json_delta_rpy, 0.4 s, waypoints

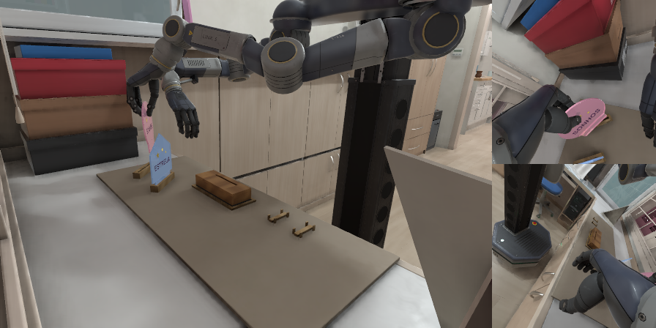R 364 -394 101, 1 0 -100, -10 100 0, 74, tips 15 2 124, 21 91 125, 4 91 125, -12 91 122, -27 90 109. L 520 -316 192, 0 0 -100, -78 63 0, 0, tips 16 -42 124, 20 -56 126, 4 -53 125, -12 -51 121, -27 -50 108. Base. Camera 770 542 328, -54 -78 -32, -82 57 2

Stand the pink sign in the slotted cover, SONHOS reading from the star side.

{"right": {"position": {"x": 0.5, "y": -0.5, "z": 0.3}, "grip": 0.78, "thumb": {"thumb_x": 0.1, "thumb_y": 0.2, "thumb_z": 0.0}, "index": {"index_x": 0.0, "index_y": 0.2, "index_z": 0.0}, "middle": {"middle_x": 0.0, "middle_y": 0.2, "middle_z": 0.0}, "ring": {"ring_x": 0.0, "ring_y": 0.2, "ring_z": 0.0}, "little": {"little_x": -1.4, "little_y": 3.1, "little_z": -1.1}}, "left": {"position": {"x": -38.0, "y": 50.6, "z": 70.0}, "rotation": {"roll": -0.2, "pitch": 0.4, "yaw": 10.3}, "thumb": {"thumb_x": 0.7, "thumb_y": -18.8, "thumb_z": -8.1}, "index": {"index_x": -0.4, "index_y": 13.5, "index_z": -5.1}, "middle": {"middle_x": 0.3, "middle_y": 5.8, "middle_z": -2.6}, "ring": {"ring_x": 0.3, "ring_y": 1.5, "ring_z": -0.9}, "little": {"little_x": -0.6, "little_y": -0.6, "little_z": 0.7}}, "base": {"forward": -0.1, "left": 0.0, "turn_left": 0.0}}
